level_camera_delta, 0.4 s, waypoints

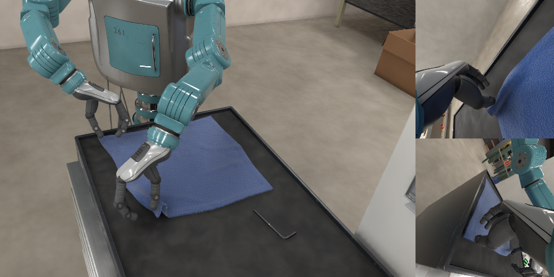R -204 573 783, 15 94 -30, 97 -8 24, 30, tips 14 24 123, 22 70 126, 3 67 125. L -89 576 536, 17 94 -29, 85 1 53, 30, tips 15 -24 125, 21 -69 126, 4 -70 125. Camera 1488, 4 59 81, 100 -8 0

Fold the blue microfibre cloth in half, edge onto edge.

R500499500500500500501t500500501i499500500m501502500 L500499500500500500499t500499500i500501500m500500500
